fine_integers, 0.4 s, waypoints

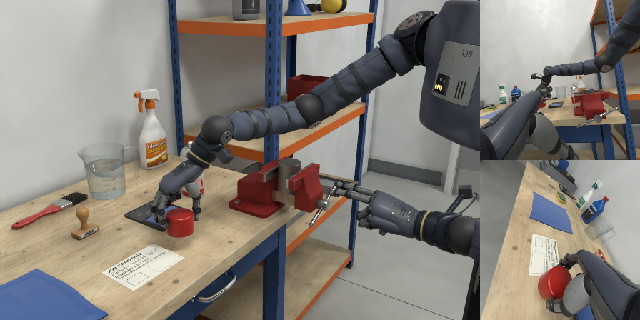R 686 -113 973, 0 0 -100, 97 23 0, 58, tips 15 10 125, 24 82 125, 6 82 125, -10 42 56, -22 42 51. L 290 3 1006, 23 -77 -59, -73 27 -63, 96, tips 15 12 123, 21 -138 103, 4 -134 118, -9 -33 67, -20 -34 63. Camera 692 804 1458, -15 -92 -35, -99 17 -1
68573,-11333,97311,-19475,-24650,-28,5779,1524,961,12454,2435,8248,12533,577,8233,12529,-1045,4240,5605,-2188,4161,5084,28958,305,100627,12251,-23596,13222,9600,1505,1227,12299,2124,-13785,10341,429,-13352,11771,-929,-3260,6722,-1972,-3354,6287

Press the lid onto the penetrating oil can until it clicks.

67065,-20701,109224,-20526,-23736,41,4327,1818,4698,11591,2197,6345,12245,590,6264,12032,-1074,4266,5583,-2116,4084,5143,28951,296,100639,12252,-23591,13223,9600,1502,1195,12310,2146,-14062,9974,415,-13384,11743,-963,-3253,6750,-1826,-3361,6292
